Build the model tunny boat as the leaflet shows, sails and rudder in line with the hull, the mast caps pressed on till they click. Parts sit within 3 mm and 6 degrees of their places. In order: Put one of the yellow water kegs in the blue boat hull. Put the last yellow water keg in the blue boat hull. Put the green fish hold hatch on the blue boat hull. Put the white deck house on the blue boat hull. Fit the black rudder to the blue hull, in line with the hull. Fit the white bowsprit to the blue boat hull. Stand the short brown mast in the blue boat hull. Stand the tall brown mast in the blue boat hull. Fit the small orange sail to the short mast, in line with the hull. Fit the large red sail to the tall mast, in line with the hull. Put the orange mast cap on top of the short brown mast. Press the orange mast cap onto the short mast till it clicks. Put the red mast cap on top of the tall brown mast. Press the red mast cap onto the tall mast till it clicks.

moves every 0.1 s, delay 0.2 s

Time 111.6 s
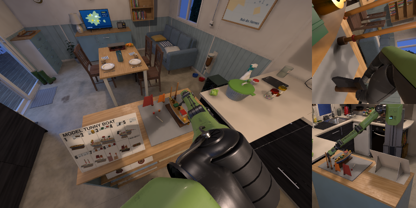C549 R573674421555579527462496592007t515531624i515562625m506543574r490540566e553604322 E463549

Rt500504500i501496500
Rt500502500i500501500
Rt501506498i501493498m500500499r500500499
Rt501513495i502486495m500500497r500500497
Rt502518493i503480492
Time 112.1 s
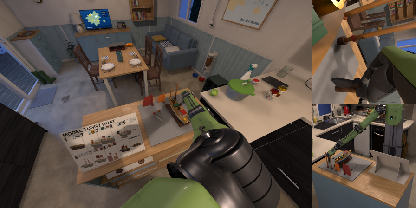C549 R573674421555579527462496592002t515535625i516560626m506544574r490540566e553604322 E463549

Rm500500497r500500497
Rt502518493i504481492m500500497r500500497
R499496500500501500500m500500497
R499492501500502500500i503481492m500500497r500500497
R499487501500502500500
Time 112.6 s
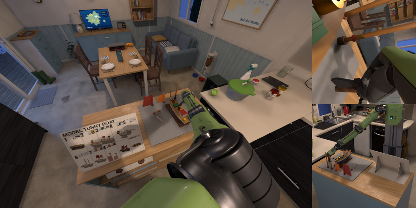C549 R573674421555579526462496592000t515537624i518558625m506544570r490540561e553604322 E463549

R499485500500503500500m500500497r500501497
R502487499500502499500
R505489499501501499500t503518493m500500497r500501498
R511495497502498497500
R517500495503494495500
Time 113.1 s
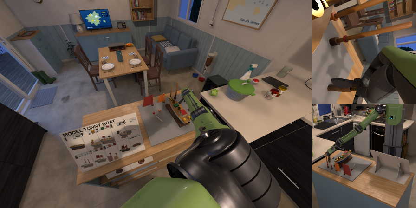C549 R574668421557579524466496594000t515536624i516558625m506544566r490541557e556605320 E463549

R523504490504490493500t503518493m500501498r500501499
R526505486505487492500
R527505483505485492500
R525504481504483492500
R520502479503482492500
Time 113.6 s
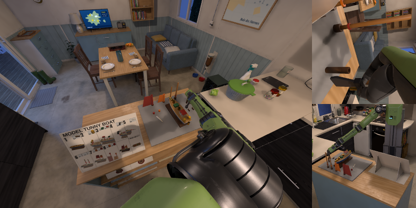C549 R584668417560570538451494587000t515536624i516558625m506545563r490542556e567607313 E463549

R516501478502482493500
R512501477501482494500
R509502476500482495500
R505502475499482496500
R503502474498482496500
